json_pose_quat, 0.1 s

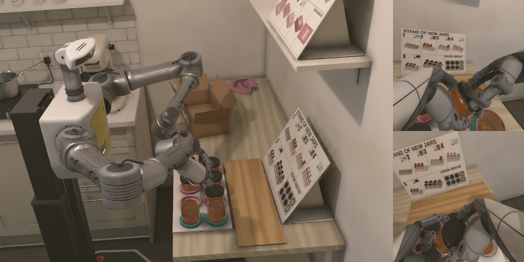R 482 -123 179, -9 71 -70, 83 -33 -44, 66, tips 12 12 134, 26 93 135, 7 94 135, -11 47 60. L 480 -95 153, 8 -64 -76, -99 -13 0, 62, tips 12 -11 134, 25 -89 136, 7 -89 135, -11 -46 61. Base. Camera 539 -1391 1101, -3 86 -50, 100 1 -5
{"right": {"position": [0.482, -0.123, 0.179], "rotation": [0.357, -0.803, -0.454, -0.147], "gripper": 0.066, "thumb": [0.012, 0.012, 0.134], "index": [0.026, 0.093, 0.135], "middle": [0.007, 0.094, 0.135], "ring": [-0.011, 0.047, 0.060]}, "left": {"position": [0.480, -0.095, 0.153], "rotation": [0.226, 0.704, -0.621, 0.258], "gripper": 0.062, "thumb": [0.012, -0.011, 0.134], "index": [0.025, -0.089, 0.136], "middle": [0.007, -0.089, 0.135], "ring": [-0.011, -0.046, 0.061]}, "base": [0.000, 0.000, 0.000]}

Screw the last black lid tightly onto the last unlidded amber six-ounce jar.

{"right": {"position": [0.484, -0.121, 0.179], "rotation": [0.380, -0.885, -0.260, -0.065], "gripper": 0.051, "thumb": [0.012, 0.050, 0.125], "index": [0.024, 0.074, 0.134], "middle": [0.007, 0.075, 0.132]}, "left": {"position": [0.481, -0.095, 0.153], "rotation": [0.226, 0.704, -0.621, 0.259], "gripper": 0.048, "thumb": [0.015, -0.051, 0.125], "index": [0.024, -0.070, 0.133], "middle": [0.006, -0.069, 0.130], "ring": [-0.011, -0.047, 0.061]}}
